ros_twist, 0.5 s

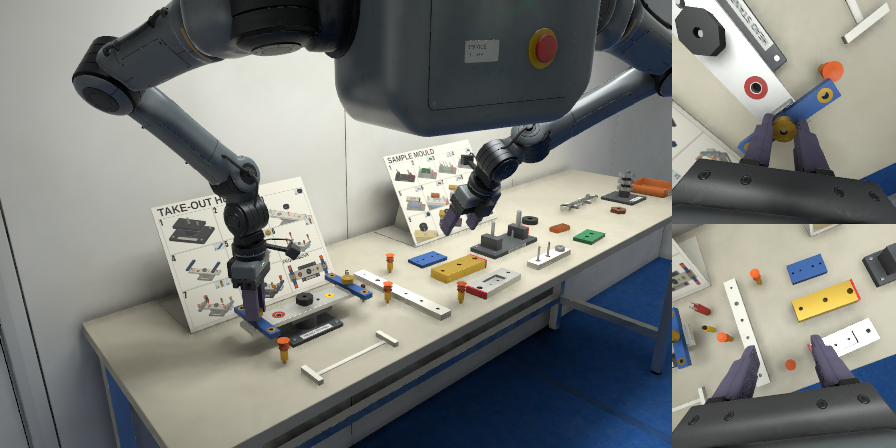R 341 -305 195, 53 0 -85, 0 -100 0, 66. L 371 198 90, 0 -1 -100, -79 61 0, 28. Base. Camera -585 478 618, 85 -42 -33, -45 -89 -3

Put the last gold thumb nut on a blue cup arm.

right_twist: {linear: {x: 0.000, y: 0.000, z: 0.000}, angular: {x: 0.00, y: 0.00, z: 0.00}}
right_gripper: {position: 0.066}
left_twist: {linear: {x: 0.000, y: 0.000, z: 0.000}, angular: {x: 0.00, y: 0.00, z: -0.01}}
left_gripper: {position: 0.040}
cmd_vel: {linear: {x: 0.000, y: 0.000}, angular: {z: 0.000}}
